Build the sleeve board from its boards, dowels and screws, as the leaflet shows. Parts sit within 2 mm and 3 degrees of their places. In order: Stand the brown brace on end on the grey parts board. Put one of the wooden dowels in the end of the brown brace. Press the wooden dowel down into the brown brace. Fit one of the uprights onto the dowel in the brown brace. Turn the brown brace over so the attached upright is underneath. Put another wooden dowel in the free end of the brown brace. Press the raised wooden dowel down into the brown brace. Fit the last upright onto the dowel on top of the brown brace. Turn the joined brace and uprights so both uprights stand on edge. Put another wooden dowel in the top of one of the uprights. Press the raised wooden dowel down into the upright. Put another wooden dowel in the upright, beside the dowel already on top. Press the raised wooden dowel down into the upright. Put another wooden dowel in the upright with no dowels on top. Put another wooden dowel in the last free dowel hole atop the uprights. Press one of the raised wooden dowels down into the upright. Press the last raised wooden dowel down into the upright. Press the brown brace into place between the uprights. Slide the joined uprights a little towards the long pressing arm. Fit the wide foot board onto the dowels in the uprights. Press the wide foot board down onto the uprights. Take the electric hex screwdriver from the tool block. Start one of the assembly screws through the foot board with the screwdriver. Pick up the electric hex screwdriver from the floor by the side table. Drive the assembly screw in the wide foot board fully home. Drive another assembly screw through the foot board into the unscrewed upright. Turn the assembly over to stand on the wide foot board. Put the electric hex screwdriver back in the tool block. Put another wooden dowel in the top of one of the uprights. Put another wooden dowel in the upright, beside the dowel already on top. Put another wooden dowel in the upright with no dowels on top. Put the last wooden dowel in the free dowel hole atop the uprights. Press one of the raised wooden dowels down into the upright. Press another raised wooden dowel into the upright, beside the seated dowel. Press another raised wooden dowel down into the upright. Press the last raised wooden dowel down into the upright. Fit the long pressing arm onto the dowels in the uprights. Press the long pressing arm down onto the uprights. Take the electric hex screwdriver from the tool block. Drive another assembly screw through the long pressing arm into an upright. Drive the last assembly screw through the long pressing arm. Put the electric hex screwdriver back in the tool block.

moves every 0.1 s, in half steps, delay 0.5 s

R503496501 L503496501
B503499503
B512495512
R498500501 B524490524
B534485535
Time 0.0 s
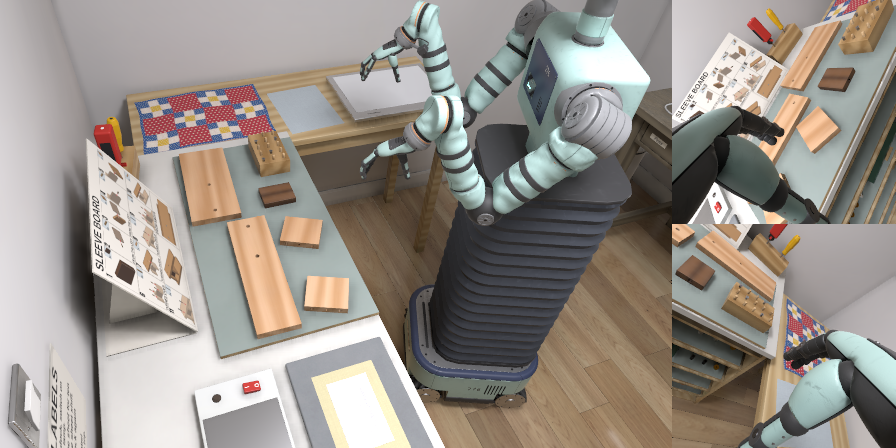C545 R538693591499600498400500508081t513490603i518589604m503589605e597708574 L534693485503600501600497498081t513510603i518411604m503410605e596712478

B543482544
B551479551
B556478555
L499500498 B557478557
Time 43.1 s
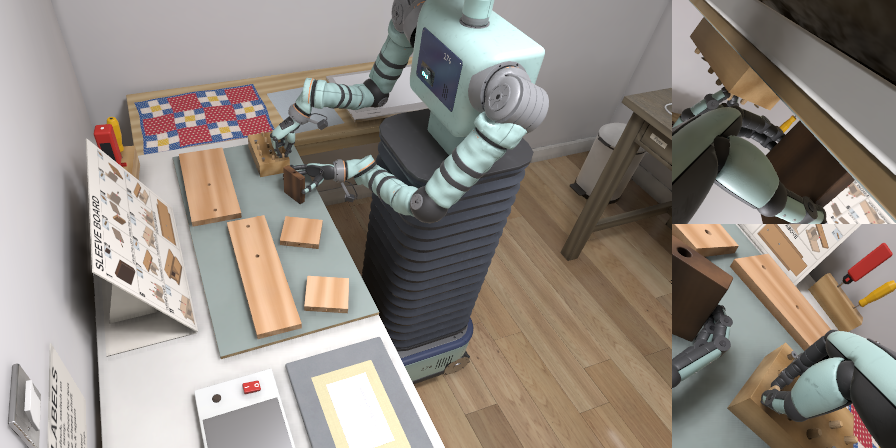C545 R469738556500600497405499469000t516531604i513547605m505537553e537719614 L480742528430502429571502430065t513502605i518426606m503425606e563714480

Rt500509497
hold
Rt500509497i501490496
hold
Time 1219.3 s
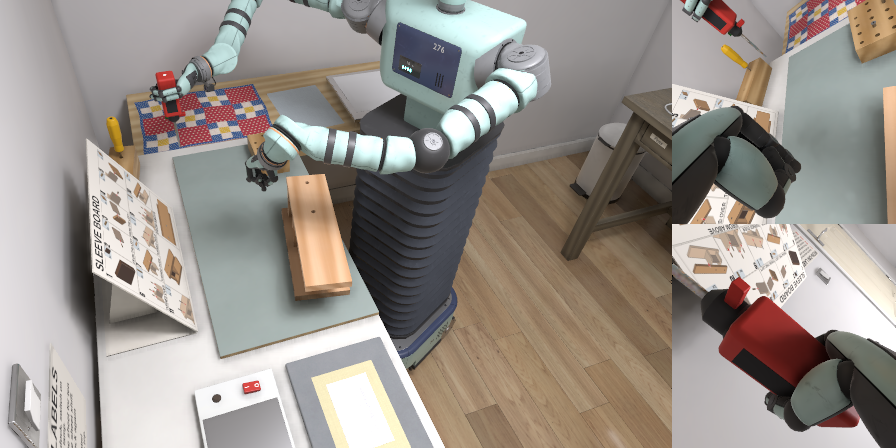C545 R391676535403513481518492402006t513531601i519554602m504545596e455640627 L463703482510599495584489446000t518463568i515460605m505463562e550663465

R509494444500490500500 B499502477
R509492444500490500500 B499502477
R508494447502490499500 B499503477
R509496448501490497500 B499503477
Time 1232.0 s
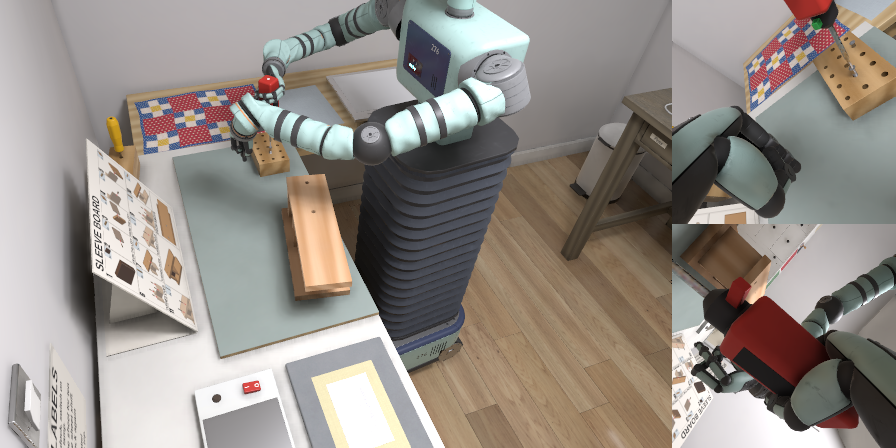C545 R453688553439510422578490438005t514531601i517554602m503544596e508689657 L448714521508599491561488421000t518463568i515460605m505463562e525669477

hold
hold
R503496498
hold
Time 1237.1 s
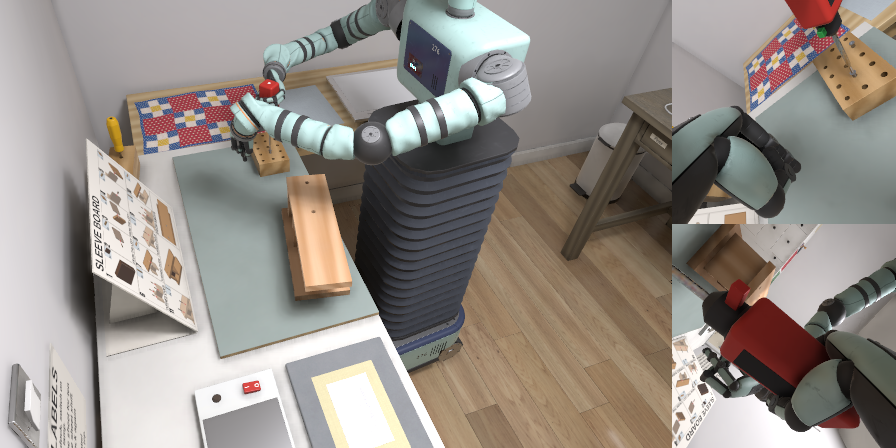C545 R453693553439510422578489438005t512531601i517554602m503544596e510691657 L448714521508599491561488421000t518463568i515460605m505463562e524669477

hold
hold
hold
Rt506525487m501497498
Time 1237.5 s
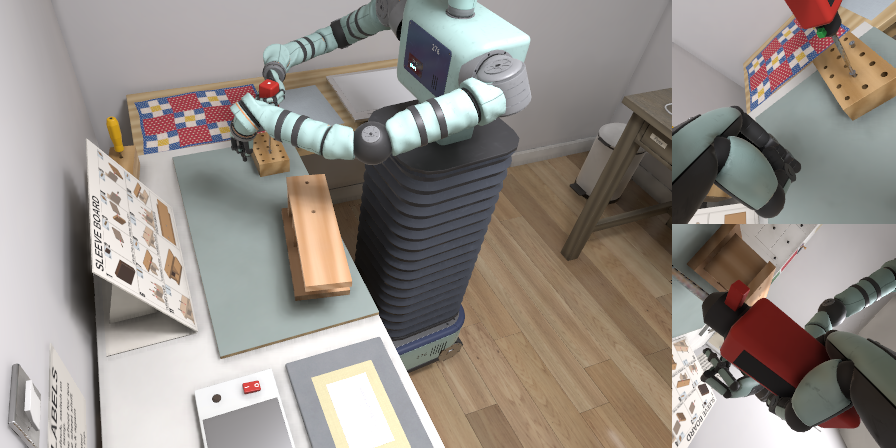C545 R453693553439511422578489438005t511531601i517554602m503544596e510691657 L448714521508599491561488421000t518463568i515460605m505463562e524669477

hold
hold
hold
hold
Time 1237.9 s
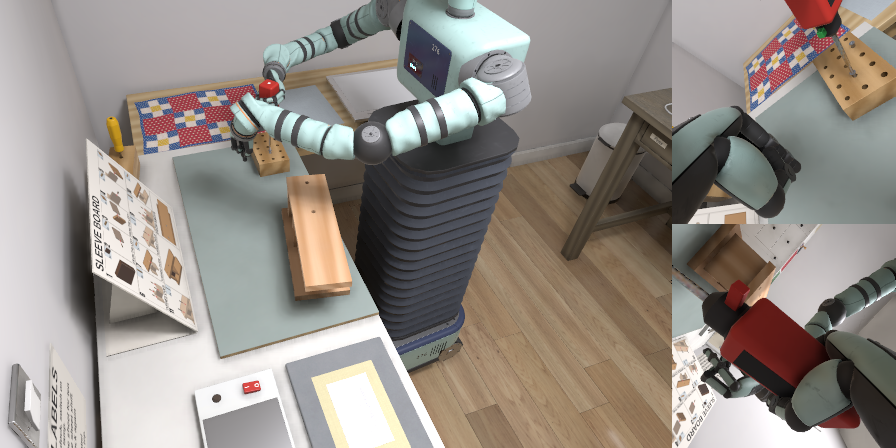C545 R453693553439511422578489438005t511531601i517554602m503544596e510691657 L448714521508599491561488421000t518463568i515460605m505463562e524669477

hold
hold
hold
hold
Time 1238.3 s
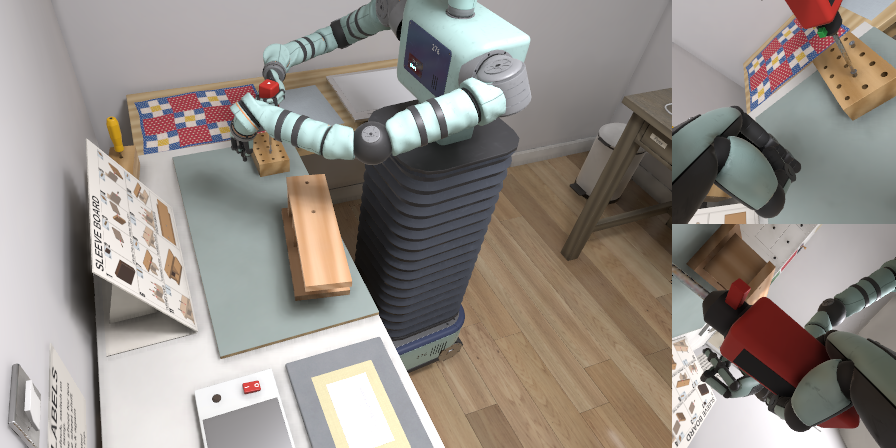C545 R453693553439511422578489438005t513531601i517554602m504544595e510691657 L448714521508599491561488421000t518463568i515460605m505463562e524669477

hold
hold
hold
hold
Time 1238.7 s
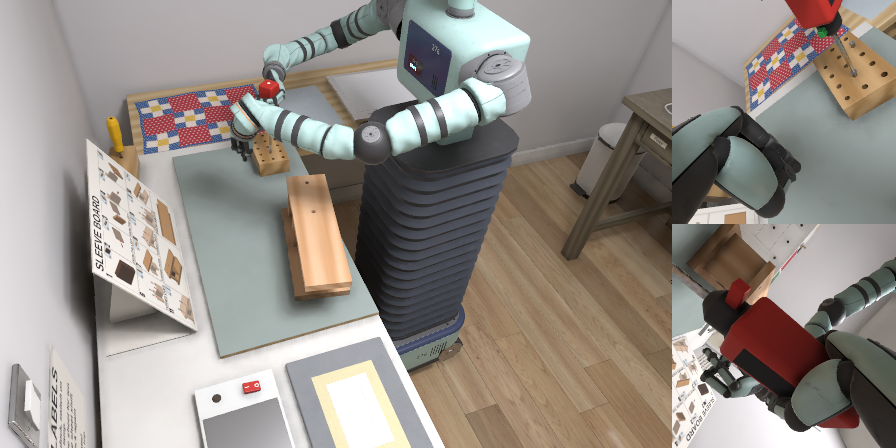C545 R453693553439511422578489438005t513531601i517554602m504544595e510692657 L448714521508599491561488421000t518463568i515460605m505463562e524669477

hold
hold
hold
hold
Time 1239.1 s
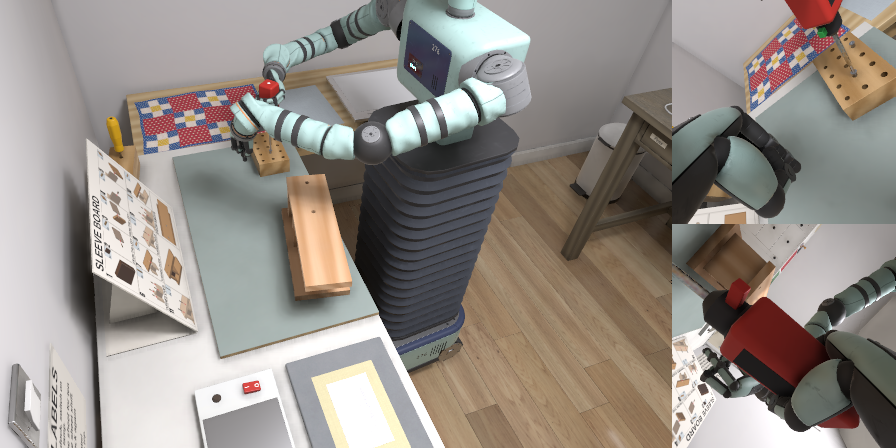C545 R453693553439510422578489438005t513531601i517554602m504544595e510692657 L448714521508599491561488421000t518463568i515460605m505463562e524669477

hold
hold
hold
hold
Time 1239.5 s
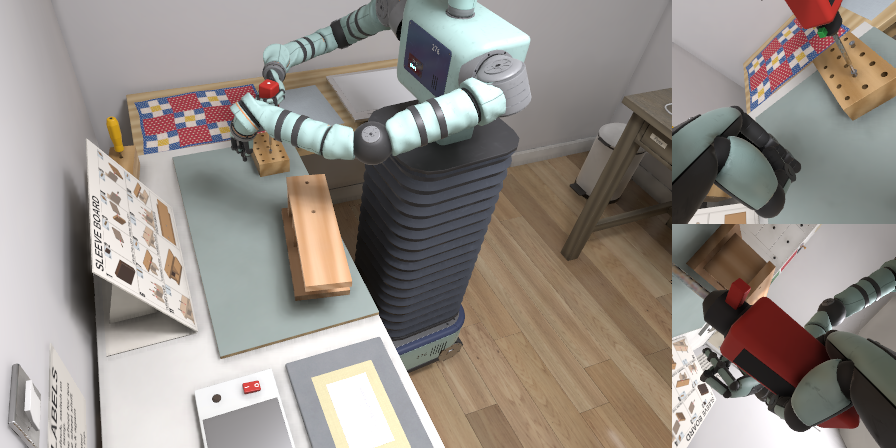C545 R453693553439510422578489438005t513532601i517554602m504544595e510692657 L448714521508599491561488421000t518463568i515460605m505463562e524669477

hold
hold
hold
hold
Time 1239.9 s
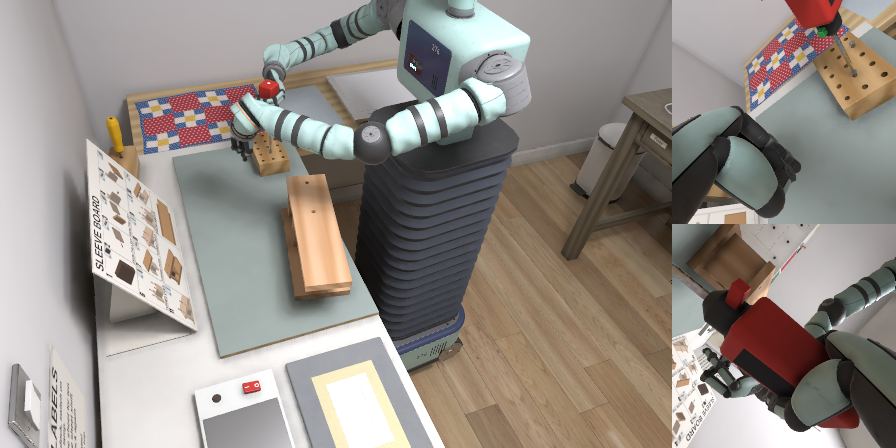C545 R453693553439510422578489438005t513532601i517554602m504544595e510692657 L448714521508599491561488421000t518463568i515460605m505463562e524669477

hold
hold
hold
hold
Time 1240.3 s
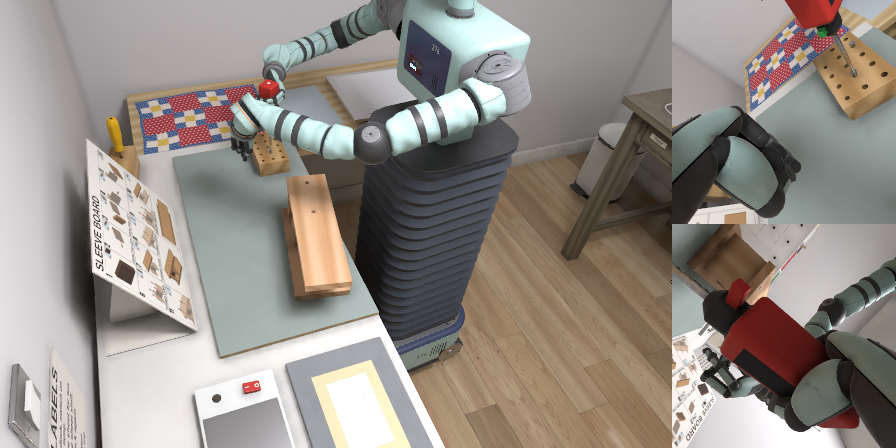C545 R453693553439510422578489438005t513532601i517554602m504544595e510692657 L448714521508599491561488421000t518463568i515460605m505463562e524669477

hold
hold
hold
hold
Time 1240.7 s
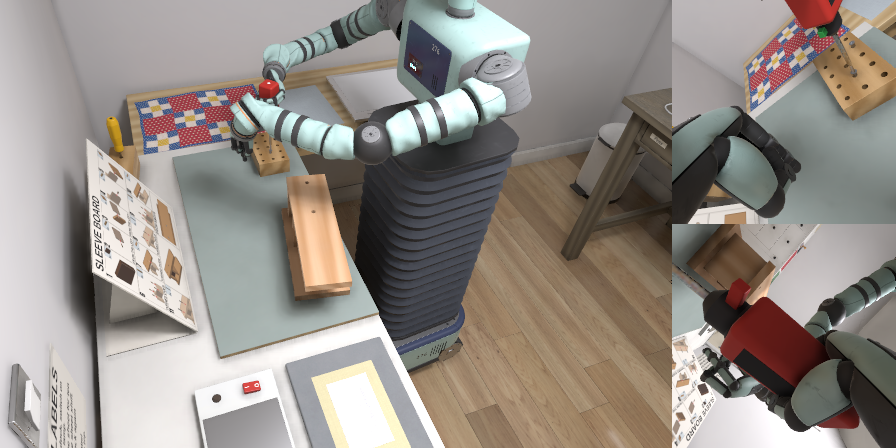C545 R453693553439510422578489438005t513532601i517554602m504544595e510692657 L448714521508599491561488421000t518463568i515460605m505463562e524669477

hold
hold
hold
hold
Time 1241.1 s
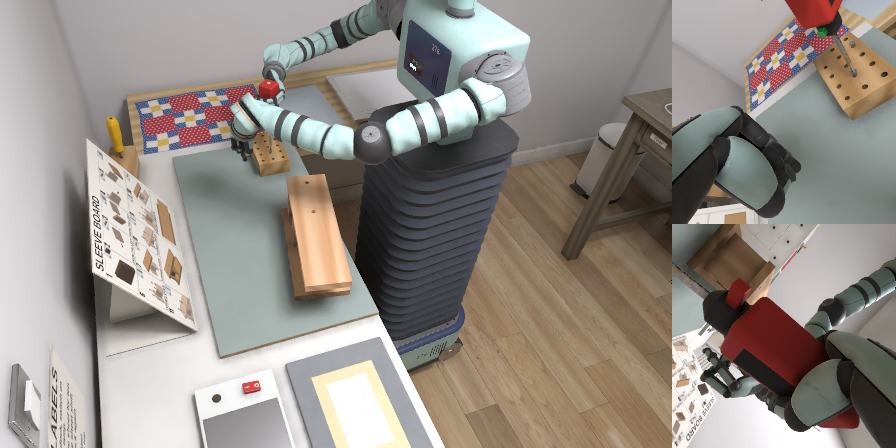C545 R453693553439510422578489438005t513532601i517554602m504544595e510692657 L448714521508599491561488421000t518463568i515460605m505463562e524669477

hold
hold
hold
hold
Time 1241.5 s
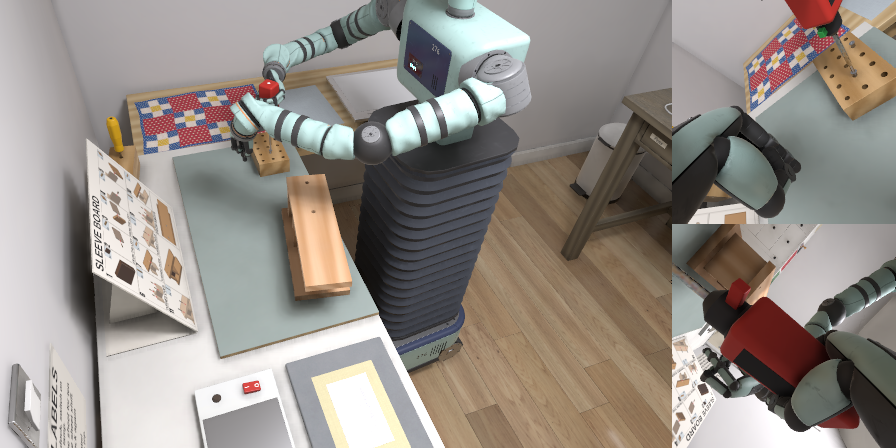C545 R453693553439510422578489438005t513532601i517554602m504544595e510692657 L448714521508599491561488421000t518463568i515460605m505463562e524669477

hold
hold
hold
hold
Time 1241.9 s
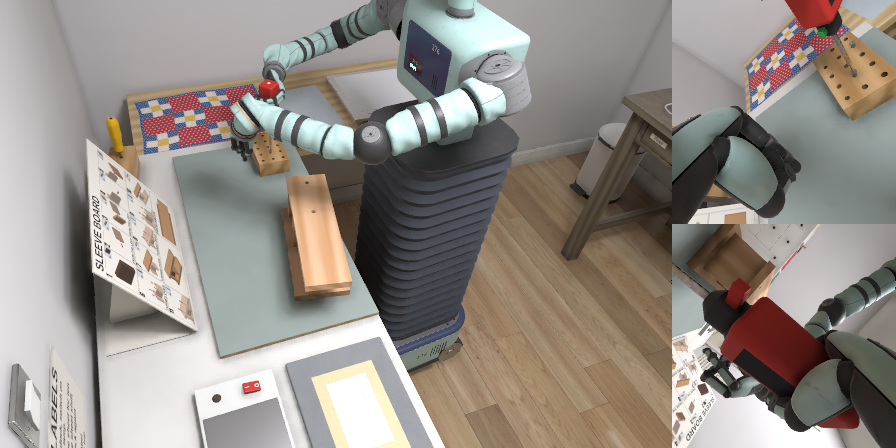C545 R453693553439510422578489438005t513532601i517554602m504544595e510692657 L448714521508599491561488421000t518463568i515460605m505463562e524669477

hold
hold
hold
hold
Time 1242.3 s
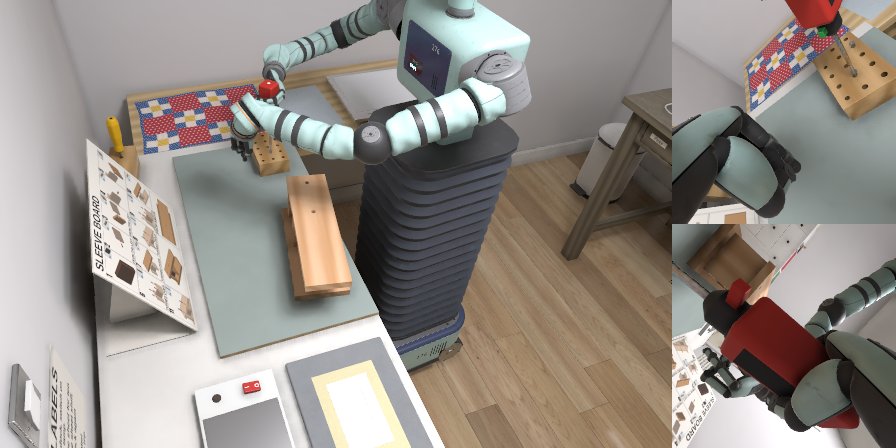C545 R453693553439510422578489438005t513532601i517554602m504544595e510692657 L448714521508599491561488421000t518463568i515460605m505463562e524669477

R503500501
R503498501
R503494498
R503488498
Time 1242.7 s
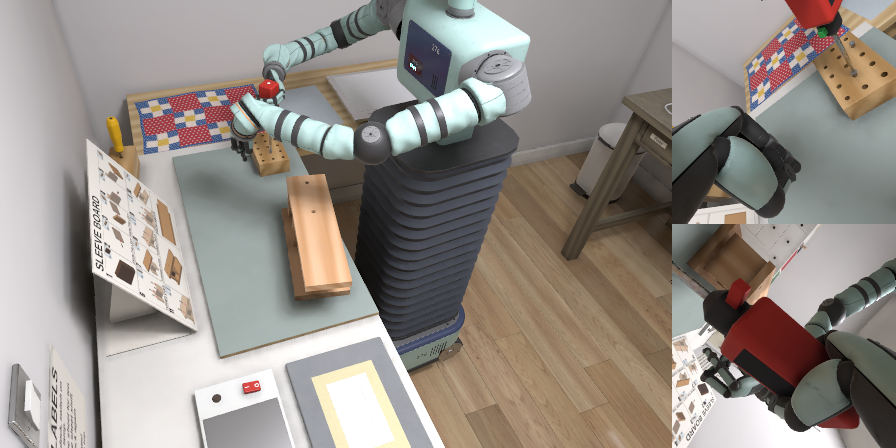C545 R453693553439510422578489438005t513532601i517554602m504544595e510692657 L448714521508599491561488421000t518463568i515460605m505463562e524669477

R504482500
R504478500
R506476499
R506476499
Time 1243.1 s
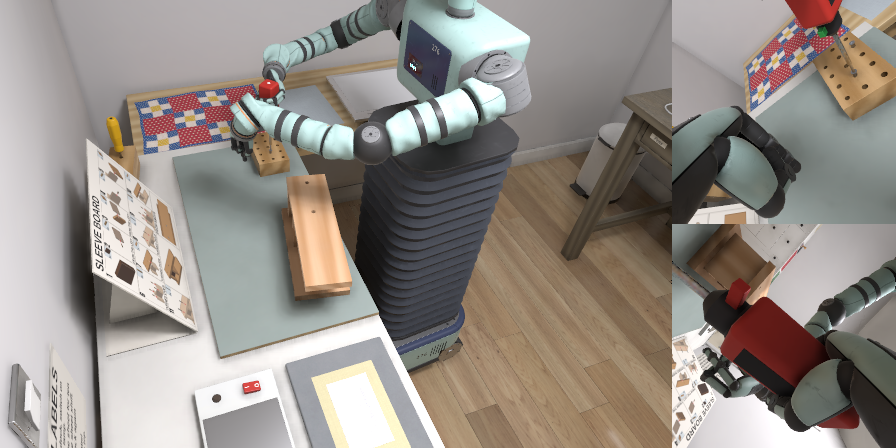C545 R453693554439510422578489438005t513532601i517554602m504544595e510692657 L448714521508599491561488421000t518463568i515460605m505463562e524669477

R504476500
R503478501
R504478500
R504478500
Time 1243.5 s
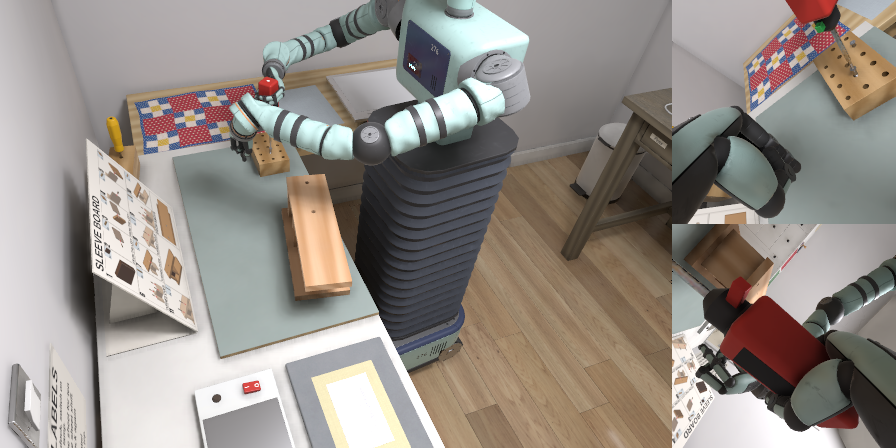C545 R453690553439510422578490438005t514532601i517554602m504544595e509690658 L447714521508599491561488421000t518463568i515460605m505463562e525669477

R502478499
R502476499
R503476498
R503476498
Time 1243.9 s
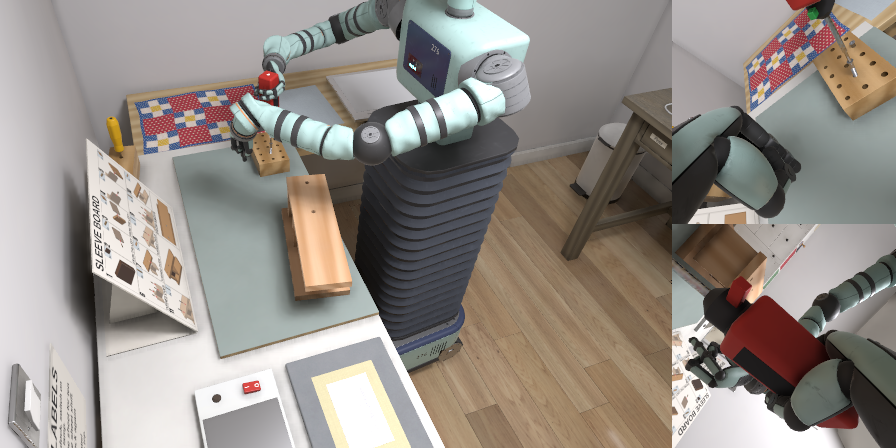C545 R453685554439510422578490438005t514532601i517554602m504544595e508687659 L448714521508599491561488421000t518463568i515460605m505463562e525669477

R503478501
R503480501
R504482500
R504484500
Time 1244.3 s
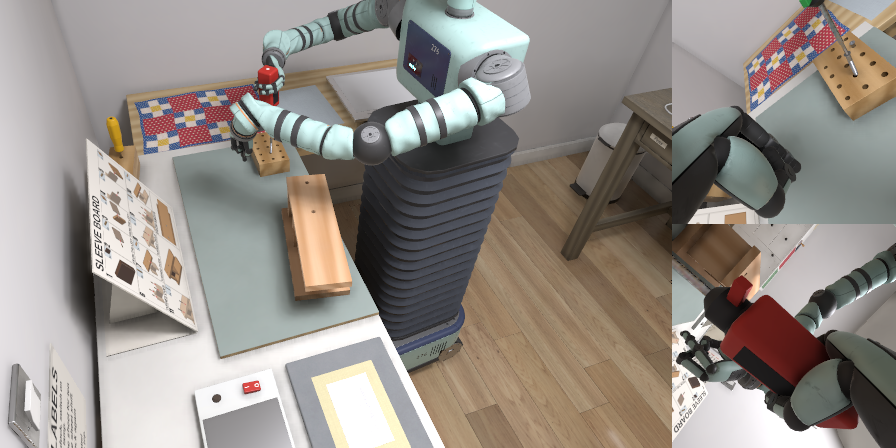C545 R453681554439510422578490438005t514532601i517554602m504544595e506685660 L448714521508599491561488421000t518463568i515460605m505463562e525669477

R503488498t503524488
R503492498
hold
hold
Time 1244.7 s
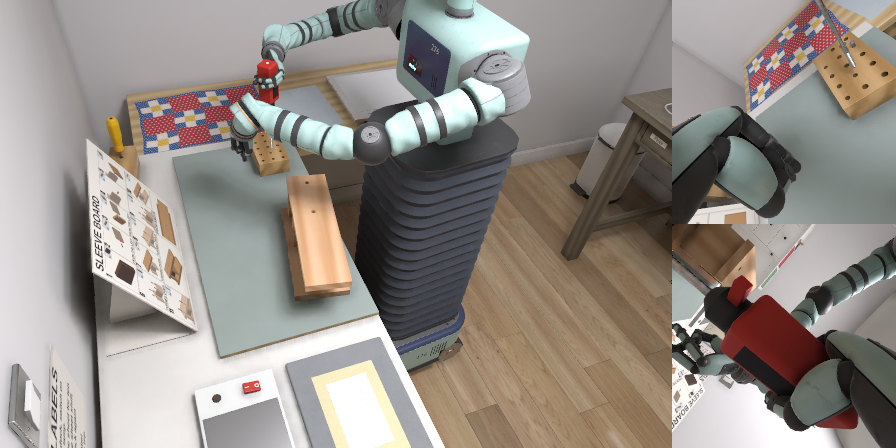C545 R453677554439510422578490438005t514532601i517554602m504544595e505683660 L448714521508599491561488421000t518463568i515460605m505463562e525669477

hold
R503492498 L505494497500498500500
R505490497 L509492495500496500500
R504488495 L513488490501494502500
